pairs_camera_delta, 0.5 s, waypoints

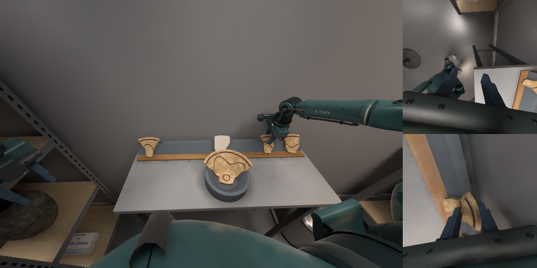R 335 23 673, -1 61 79, -3 -79 61, 34. L -406 134 330, 1 74 67, 25 -65 72, 47. Base. Head -15 42. Camera 533, 0 -74 -67

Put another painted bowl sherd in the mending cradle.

R: position x=+0 y=-1 z=+2 rotation rx=+0.5 ry=+0.0 rz=+0.0 grip=-34 | L: position x=+0 y=+0 z=+1 rotation rx=-0.1 ry=+0.0 rz=+0.0 | base forward=+0 left=+0 turn_left=+0.0 | head pan=+0.1 tilt=-0.1
